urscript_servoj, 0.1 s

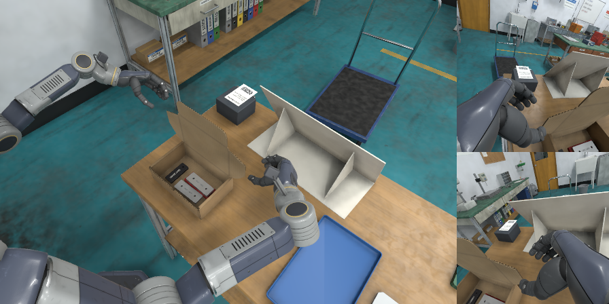R joints 41 42 -30 55 78 -71 -13, 613 -246 1066, -3 78 -62, 100 6 3, 47, tips 15 16 124, 21 78 125, 4 78 125, -13 79 121, -27 82 109. L joints 45 33 -42 72 72 -59 3, 598 175 1061, 4 -79 -61, -100 -4 -2, 46, tips 15 -17 124, 21 -78 126, 4 -79 125, -12 -78 122, -28 -80 109. Torso joints 761. Base. Camera 241 -492 1708, 44 43 -79, 69 -72 0
servoj([0.7198, 0.7397, -0.5213, 0.9527, 1.3671, -1.2325, -0.2246]) # right
rq_move(131) # right
set_thumb([0.015, 0.016, 0.124]) # right
set_index([0.021, 0.078, 0.125]) # right
set_middle([0.004, 0.078, 0.125]) # right
set_ring([-0.013, 0.079, 0.121]) # right
set_little([-0.027, 0.082, 0.109]) # right
servoj([0.7804, 0.5734, -0.7326, 1.2538, 1.2564, -1.0224, 0.0537]) # left
rq_move(133) # left
set_thumb([0.015, -0.017, 0.124]) # left
set_index([0.021, -0.078, 0.126]) # left
set_middle([0.004, -0.079, 0.125]) # left
set_ring([-0.012, -0.078, 0.122]) # left
set_little([-0.028, -0.080, 0.109]) # left
set_torso([0.761])
set_base([0.000, 0.000, 0.0000])

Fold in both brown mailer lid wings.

servoj([0.7070, 0.7068, -0.5369, 0.9834, 1.3471, -1.1834, -0.1855]) # right
rq_move(146) # right
set_thumb([0.015, 0.022, 0.123]) # right
set_index([0.021, 0.074, 0.125]) # right
set_middle([0.004, 0.076, 0.125]) # right
set_ring([-0.013, 0.075, 0.121]) # right
set_little([-0.027, 0.077, 0.109]) # right
servoj([0.7525, 0.5567, -0.7465, 1.2337, 1.2521, -0.9722, 0.0440]) # left
rq_move(170) # left
set_thumb([0.016, -0.030, 0.122]) # left
set_index([0.021, -0.071, 0.124]) # left
set_middle([0.004, -0.074, 0.124]) # left
set_ring([-0.012, -0.074, 0.122]) # left
set_little([-0.028, -0.076, 0.109]) # left
set_base([0.000, 0.000, 0.0001])
